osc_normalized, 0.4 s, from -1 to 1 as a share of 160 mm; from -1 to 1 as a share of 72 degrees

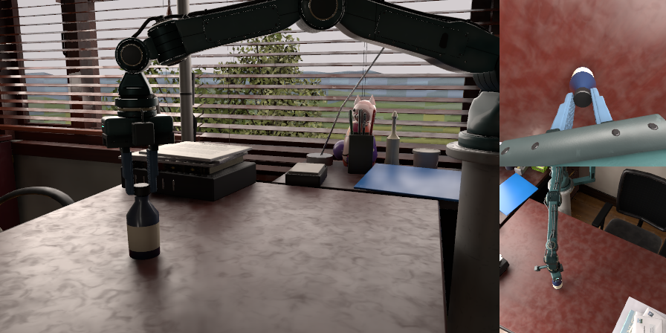R 635 -175 125, 0 0 -100, -100 -8 0, 28. Camera 747 595 315, -37 -91 -20, -93 38 -1

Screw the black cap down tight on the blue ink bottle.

[0.001, -0.001, -0.003, 0.002, 0.001, -0.581, 1.00]
